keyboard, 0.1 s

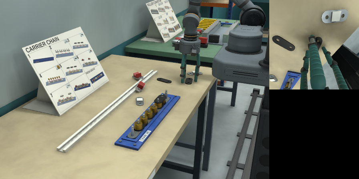R 265 605 1591, 0 100 0, 69 1 72, 66. Base. Camera 1471, 0 39 92, 100 0 0

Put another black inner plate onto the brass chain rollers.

> f1
